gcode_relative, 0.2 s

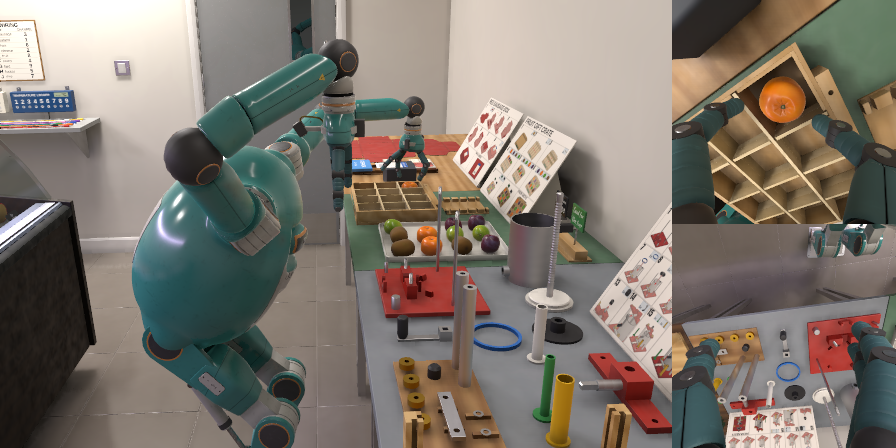R 288 -350 308, 0 0 -100, 0 100 0, 126, tips 0 -75 146, 12 74 147, -12 74 147. L 478 618 78, -3 1 -100, 86 -51 -3, 94, tips 0 36 143, 12 -47 149, -12 -103 128. Base. Camera 345 -1449 629, -6 94 -33, 100 5 -2

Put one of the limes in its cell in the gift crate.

T2 G91 G1 X0.0 Y0.0 Z14.2 A0.0 B0.0 C0.0 S92.2
T2 M100 (index) 0.0 1.9 -0.3
